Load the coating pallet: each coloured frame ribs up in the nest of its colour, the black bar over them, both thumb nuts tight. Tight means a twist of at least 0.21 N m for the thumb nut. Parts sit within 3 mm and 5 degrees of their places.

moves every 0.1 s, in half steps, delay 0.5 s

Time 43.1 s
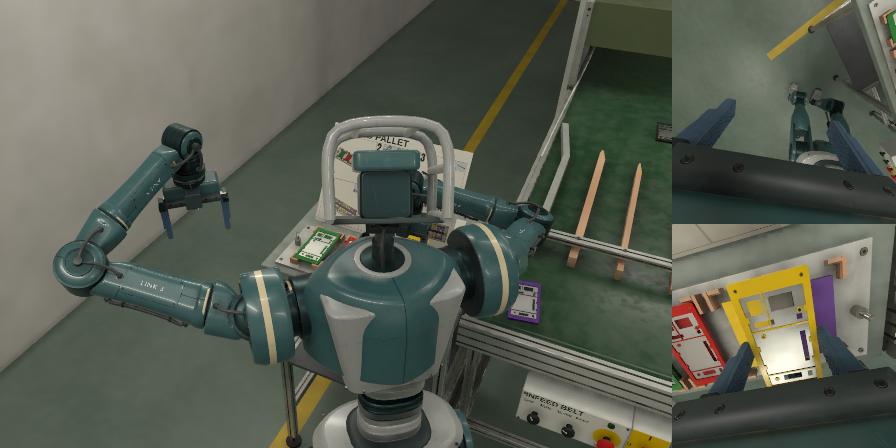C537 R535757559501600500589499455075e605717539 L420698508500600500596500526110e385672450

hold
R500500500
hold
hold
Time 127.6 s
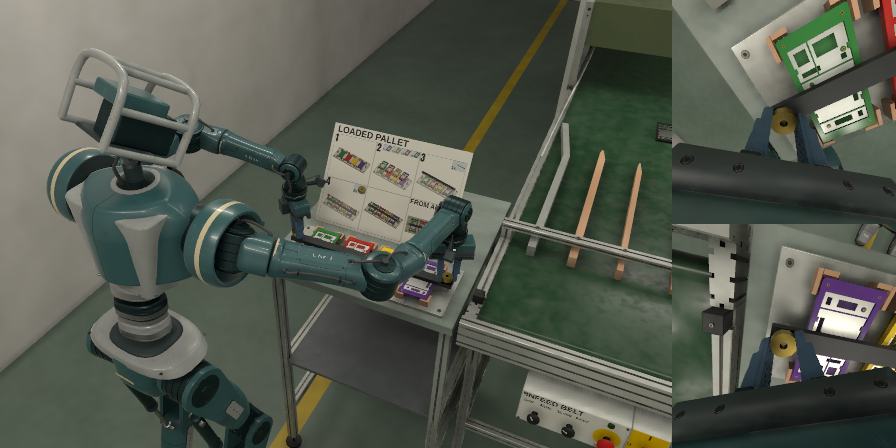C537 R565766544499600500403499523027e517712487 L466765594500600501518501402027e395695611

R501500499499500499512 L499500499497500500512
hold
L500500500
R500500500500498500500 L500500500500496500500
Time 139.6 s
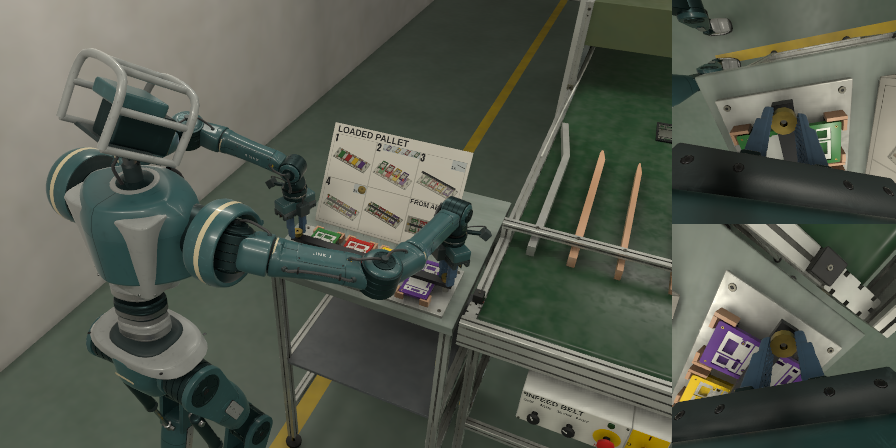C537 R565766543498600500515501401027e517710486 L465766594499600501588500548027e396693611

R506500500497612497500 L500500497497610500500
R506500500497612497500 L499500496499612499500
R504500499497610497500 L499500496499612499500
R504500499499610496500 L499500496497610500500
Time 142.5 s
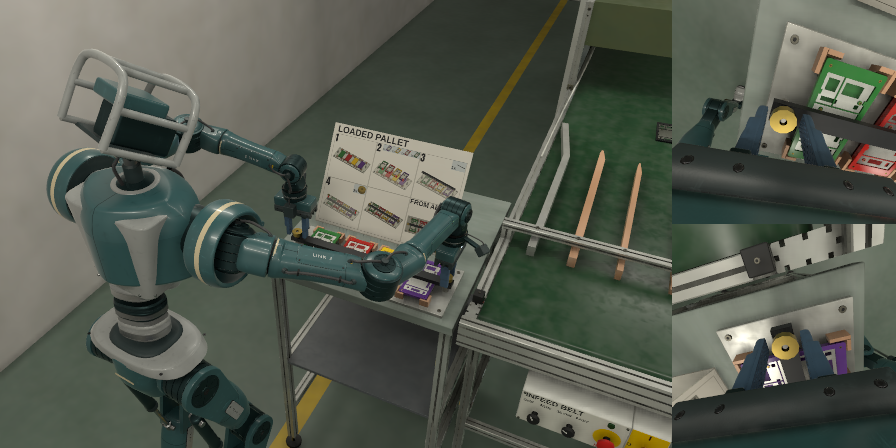C537 R565766543500600500470500405039e517711486 L466766593500600499597500476039e395694611

R501500501500398500500 L500500500500414500500
R500500500501398501500 L500500500500416500500
R499500499500398503500 L499500501500416500500
R500500500500398503500 L500500500500414500500
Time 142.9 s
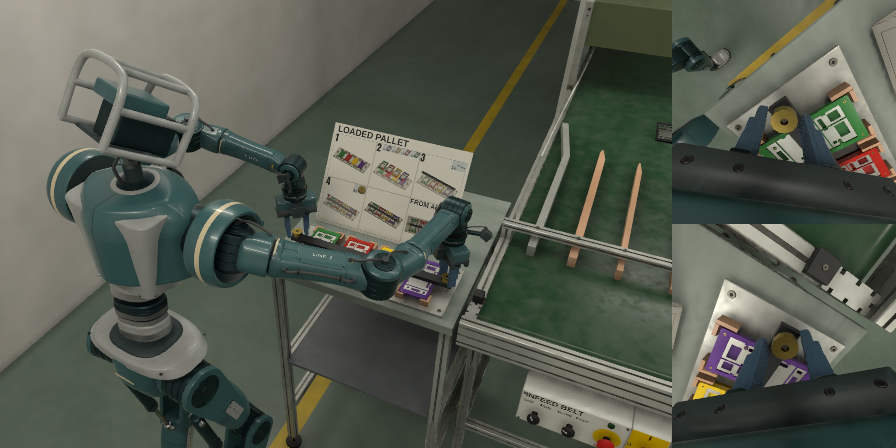C537 R565767543500600500547500412039e517711486 L466766593500600499592501540039e396694611

R500500500501398501500 L500500500499414501500
R500500500500396500500 L500500500499416501500
R500500500499396501500 L500500500501416501500
R501500501500398503500 L500500500501414501500
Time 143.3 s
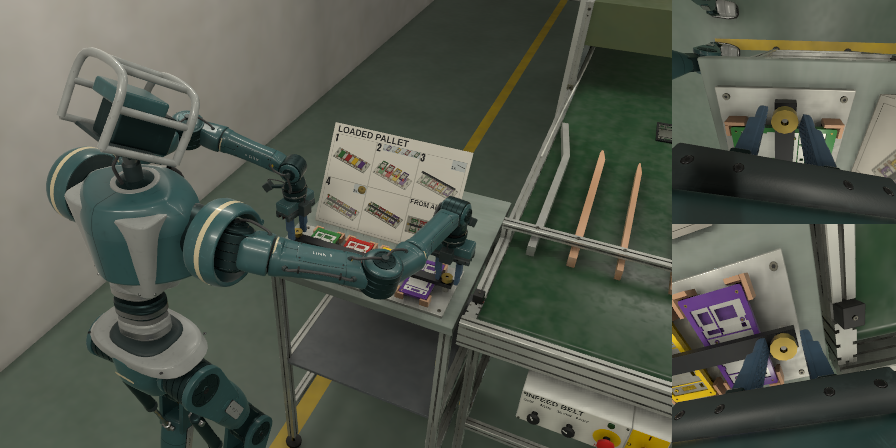C537 R565766543500600500592500461039e517710486 L466766593500600500556500583039e396692610

R500500500501398501500 L500500500500414500500
R500500500500414500500 L500500500499428501500
R500500500500454500500 L500500500499462501500
R500500500500486500500 L500500500500490500500
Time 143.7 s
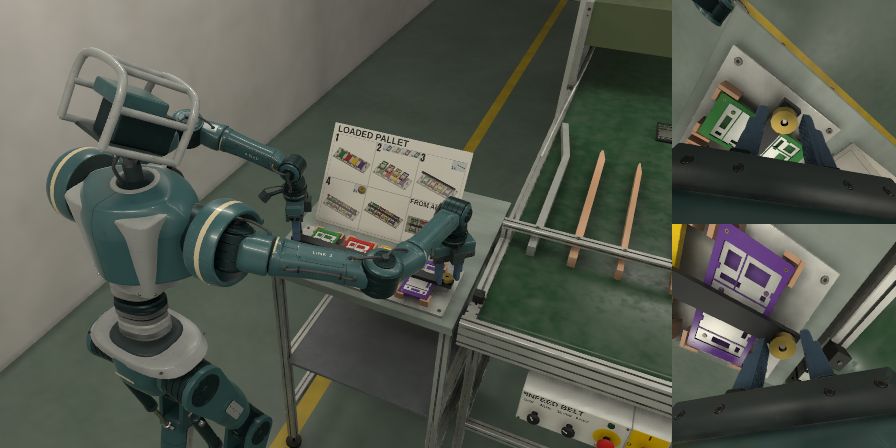C537 R565766543500600500593500538039e517709486 L466766593500600499494501600039e396690610

hold
R500500500500500500461 L500500500500500500461
hold
hold
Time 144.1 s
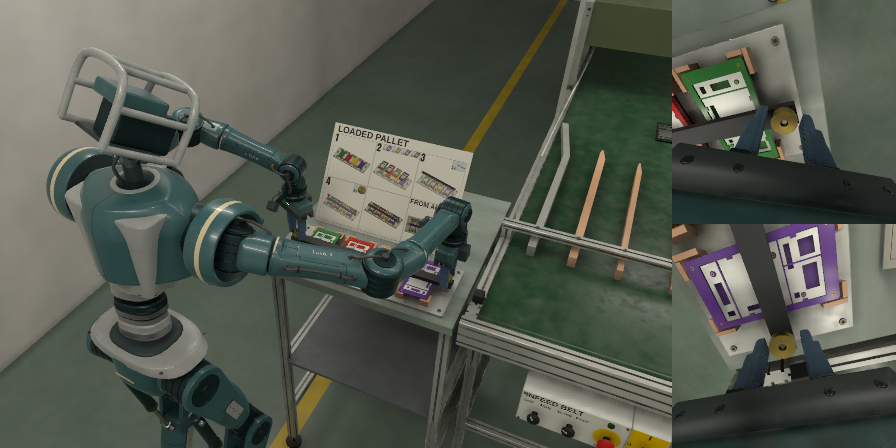C537 R565766544500600500540500592039e517709486 L466766593500600499435500576039e396689610

hold
hold
hold
R500500503500518500500 L501500499500516500500
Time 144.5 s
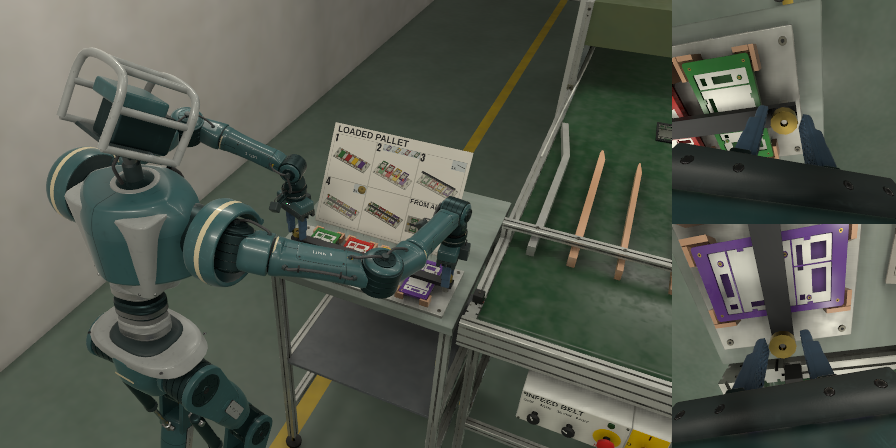C537 R565766543500600500537500593033e517709486 L465766593500600500433500575031e396689610

R500500503500560500500 L501500499500552500500
R500500503501594499500 L501500499501582499500
R501500504500606497500 L501500499500594497500
R501500504500608497500 L501500499500596497500
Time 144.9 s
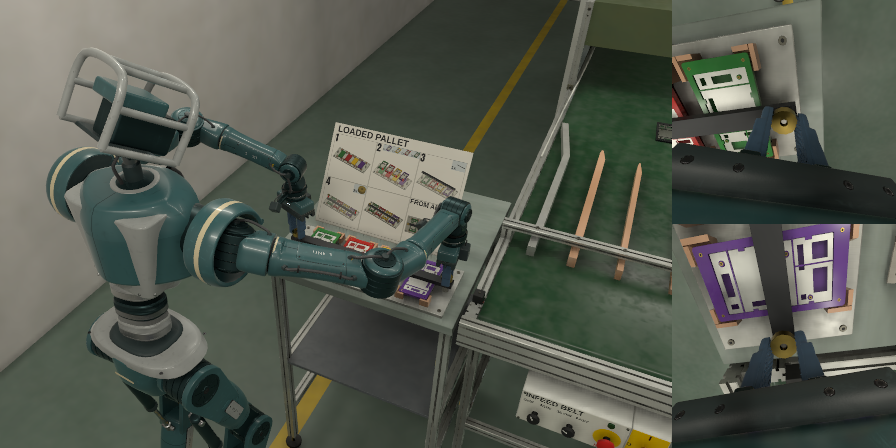C537 R565766543500600500538500593027e517709486 L465766593500600500433500575027e396689610

R501500504500608497500 L501500499499596499500
R501500504500608497500 L501500499499596499500e500500500
R503500503500608497500 L501500499499596499500
R504500504501608496500 L500500497499596499500
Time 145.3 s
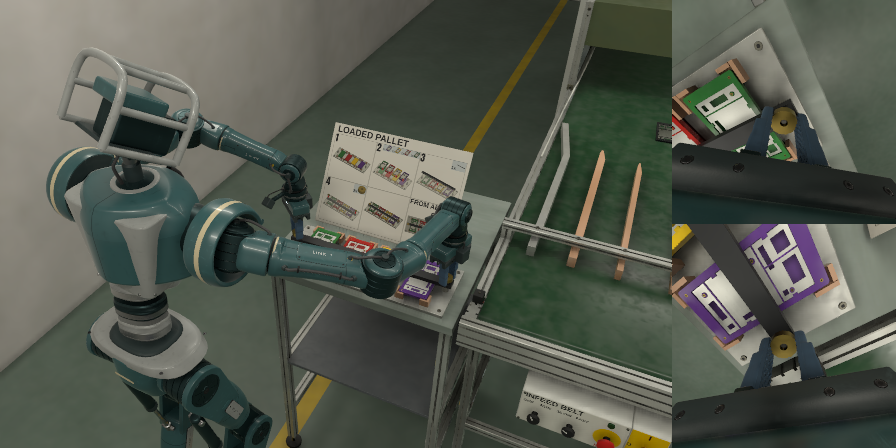C537 R565766543499600500583501555027e517709486 L465766594499600500480500598027e396691610

R504500504500608494500e500496497 L500500497499594499500
R504500504499608496500 L500500497499594499500
R504500504499610496500 L500500497499594499500
R504500504500610494500 L500500497499596499500
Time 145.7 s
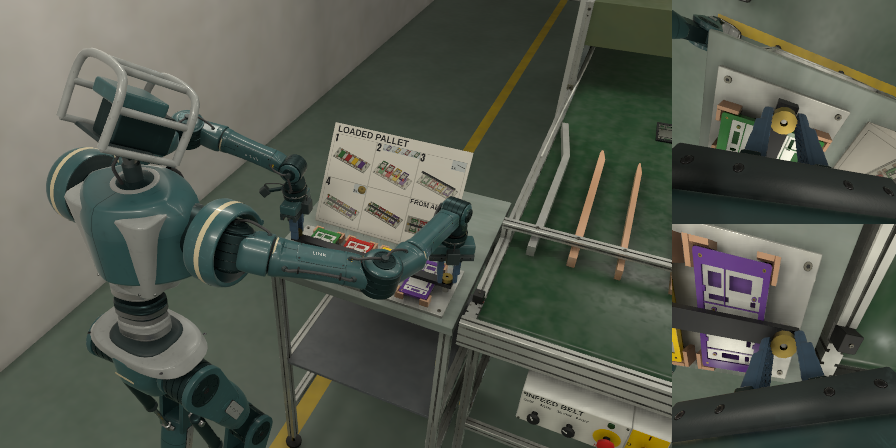C537 R565767543499600500599501487027e517710486 L465766594499600500542500591027e396691610

R506500503500608494500 L500500497499596499500
R506500503499596496500 L500500497499584499500
R506500503499566496500 L500500497499558499500
R506500503499542496500 L500500497499538499500
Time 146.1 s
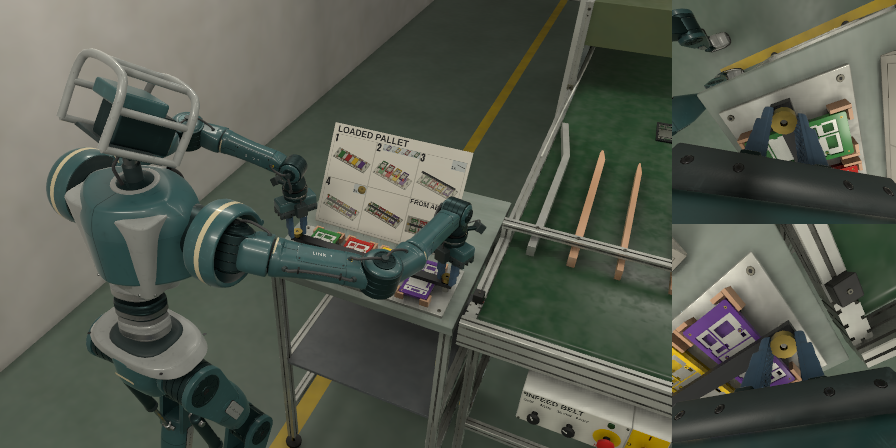C537 R565767543498600500559501419027e517710486 L465766594499600500592501540027e396693610

R504500501500532497500 L500500497497532497500
R504500501500530497500 L500500497497530497500
R504500501500532497500 L500500497499528499500
R504500501500532497500 L500500497499528499500
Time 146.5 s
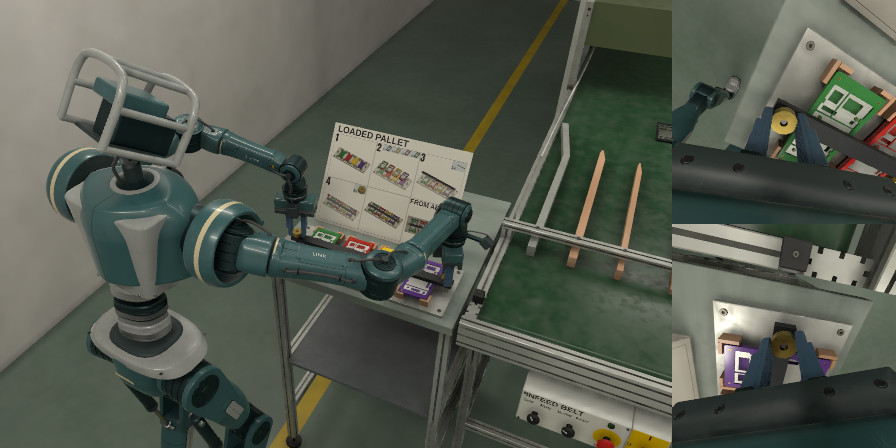C537 R565767543499600500489500401027e517711486 L466766594499600501597501476027e396694611

R504500501500530497500 L500500497499530499500
R504500501500530497500 L500500497499530499500
R504500501500532497500 L500500497499530499500
R504500501499532499500 L500500497499530499500
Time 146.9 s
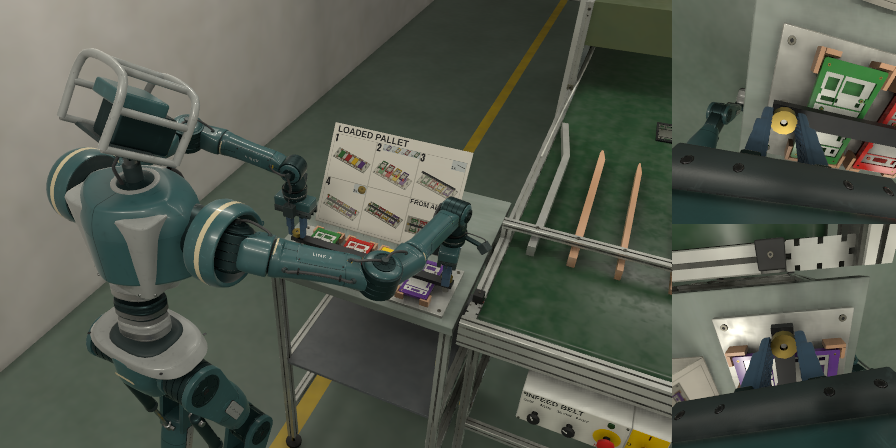C537 R565767543499600500463500407027e517711486 L466766594499600500587501451027e395695611

R504500501499532499500 L500500497499530499500
R504500501500526497500 L500500497499526499500
R504500501500516497500
hold
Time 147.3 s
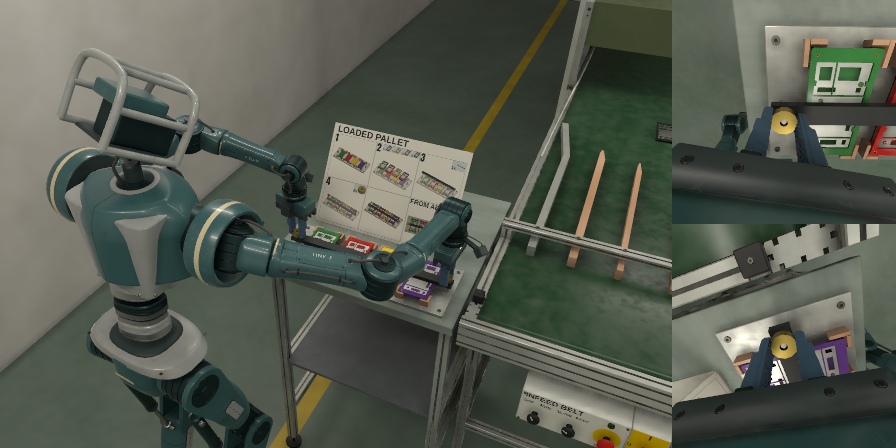C537 R565767543499600501443500418027e517711486 L466766594499600501574501433027e395695611

hold
R500500500500500500500 L500500500500500500500
hold
hold
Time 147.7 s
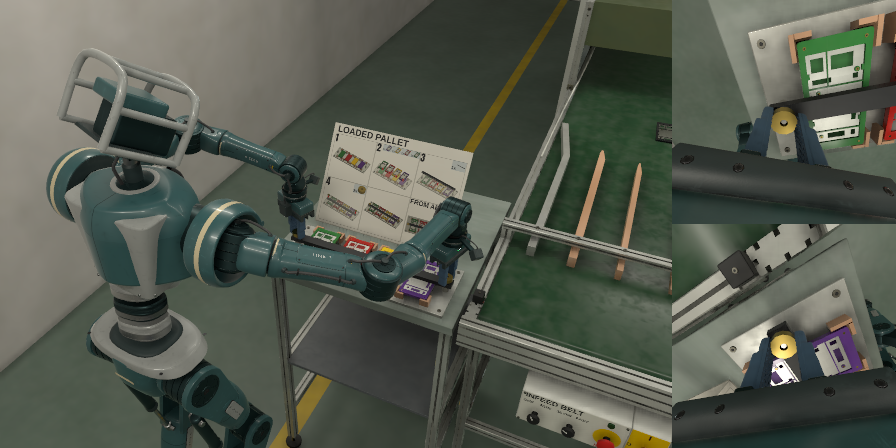C537 R565767543499600500431500428027e517711486 L466766594500600501562501422027e395695611

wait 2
R503500500500504500500 L501500499500512500500
R503502500499506499500 L500500497499522499500
R503502500499510499500 L500500497499528499500
R503502500499510499500 L500500497500528500500
L500500497500520500500
hold
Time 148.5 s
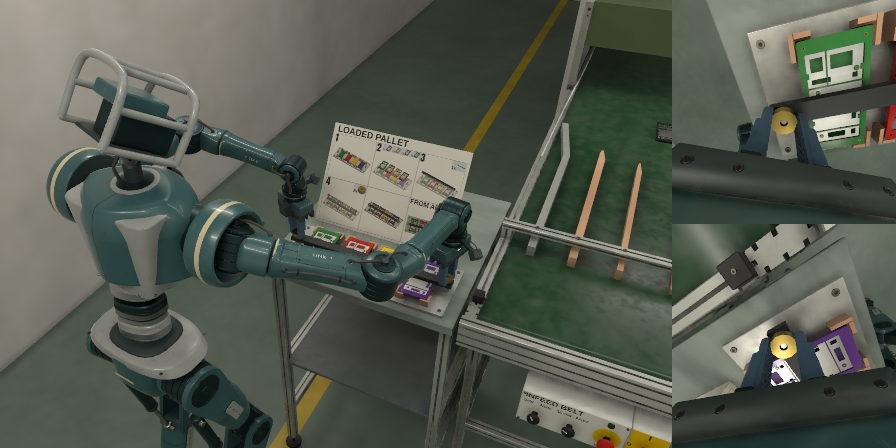C537 R565767543499600500430500429027e517711486 L466766594500600501560501420027e395695611

R503502500500504500500
hold
R500500500500500500500
hold
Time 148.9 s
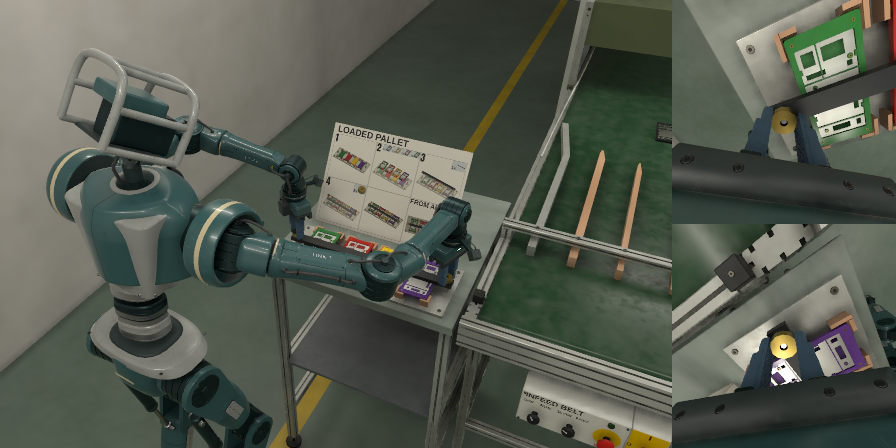C537 R565767543499600500427500431027e517712486 L466766594500600501547500412027e395696611

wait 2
R500500500500500500517 L501500499499504501517
hold
L501500499499502499500
hold
L499498501
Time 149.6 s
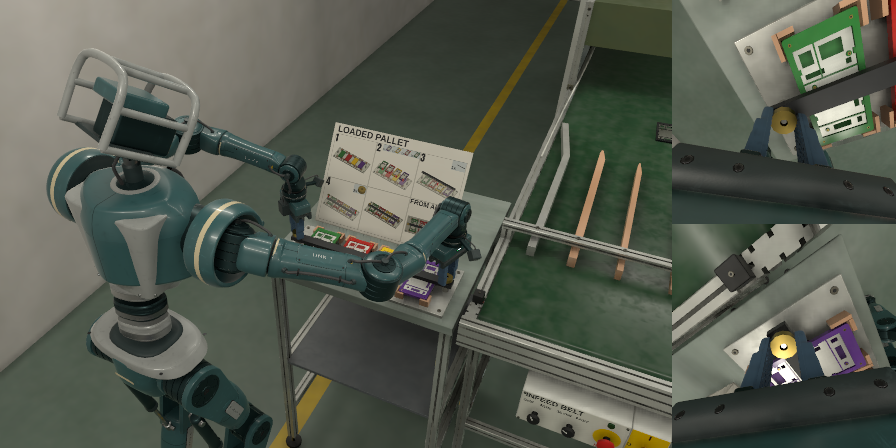C537 R565767543500600500427500432027e517712486 L465766594500600501546501411027e395696611

R503482500500502500500 L499482501
R503460500500504500500 L499460501
R499434493 L493436501
R491414483 L483416500
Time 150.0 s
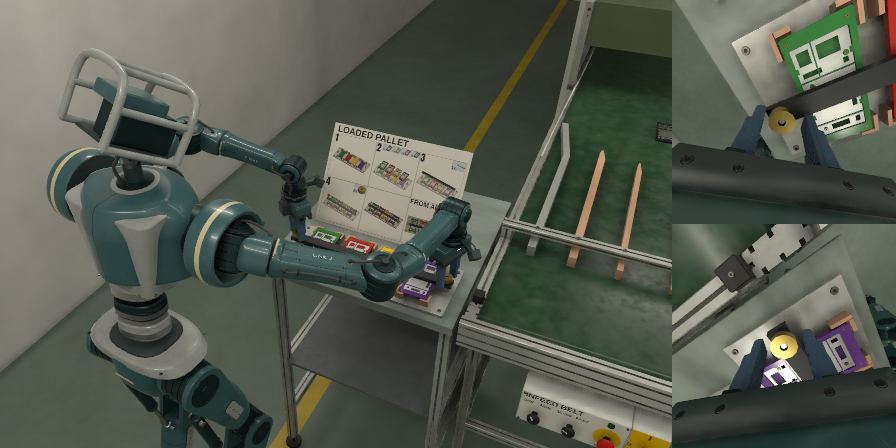C537 R565767543500600500427500432044e517712486 L466766593500600500545500411044e395696611

R481416462 L459418502
R468432441 L436430502
R461444428500500500500 L422442502499500501500
R458452422 L415450503
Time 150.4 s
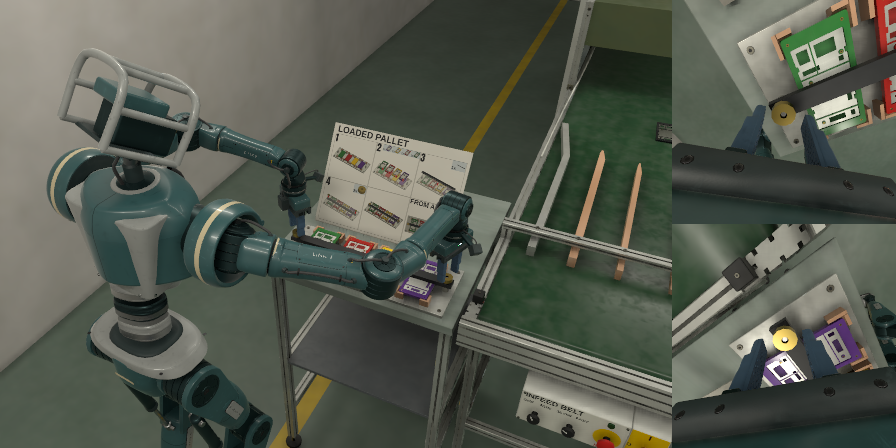C537 R565758543500600500426500433044e517709485 L465758593500600500545500411044e393691612

R460458424 L417458502
R464462431 L422462502
R470468442 L436468502
R476476453 L449476503
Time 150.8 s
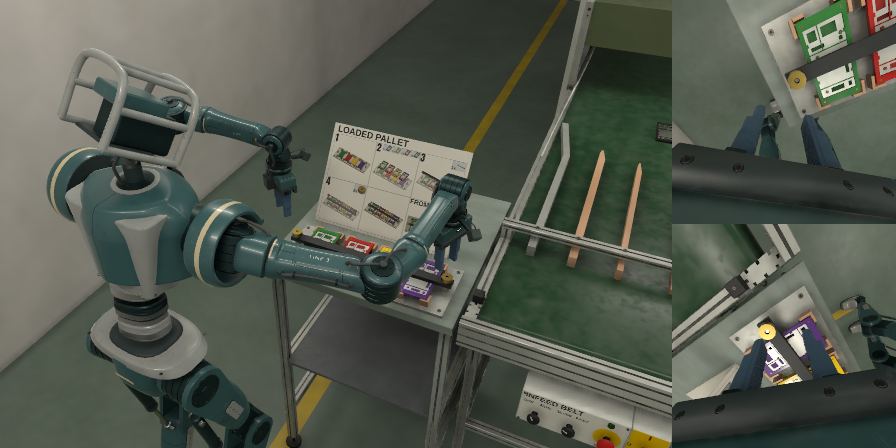C537 R559742531500600500426500433044e516702472 L453742594501600500545500411044e382682619

R486486472 L470486502
hold
L500500500
hold
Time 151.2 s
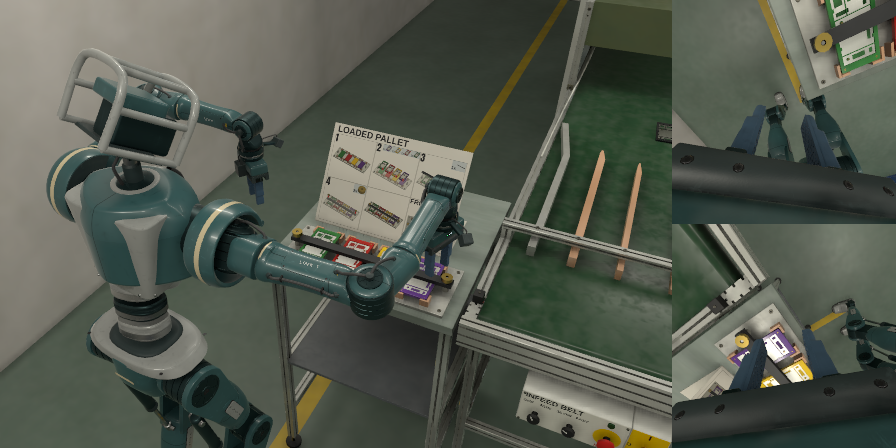C537 R552734517501600500426501433044e511696458 L437734594501600500545499411044e370678624

hold
hold
hold
hold
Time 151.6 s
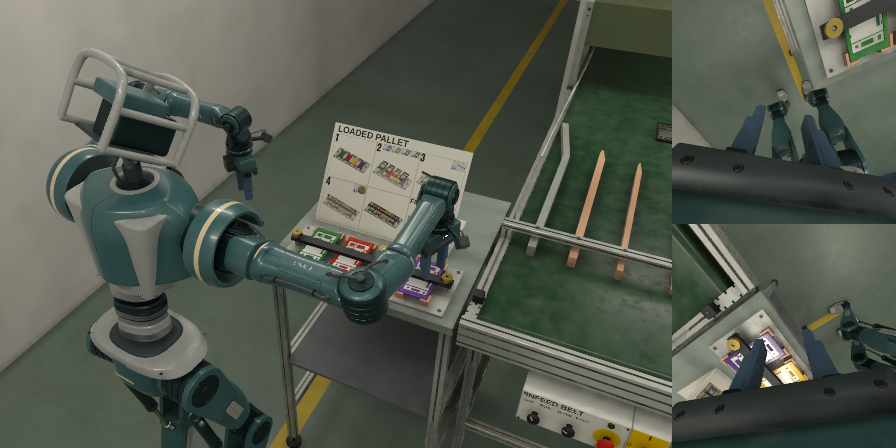C537 R549732512500600500426500433044e507692452 L432731594501600500545499411044e364676625

hold
hold
hold
hold
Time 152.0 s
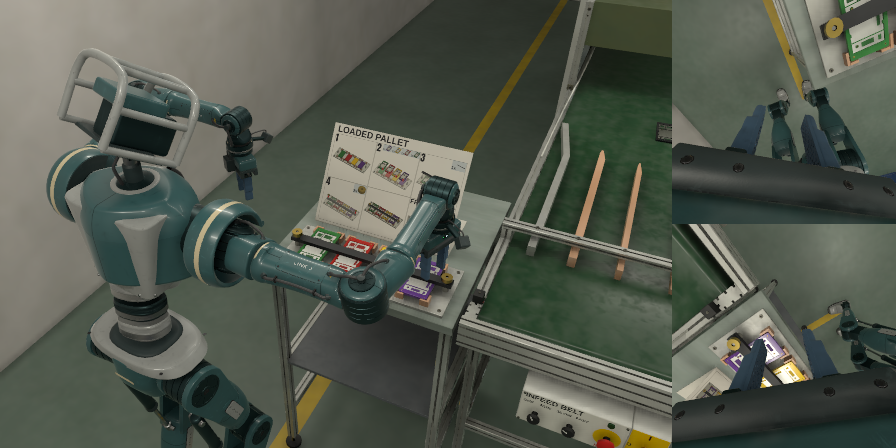C537 R549732512500600500426500433044e507692452 L432731594500600499545499411044e364676625

hold
hold
hold
hold
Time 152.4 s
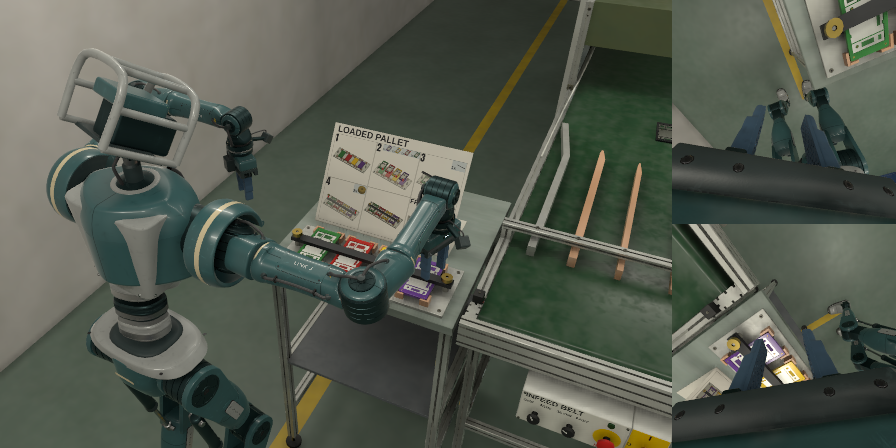C537 R549732512500600500426500433044e507692452 L432731594500600499545499411044e364676625

done
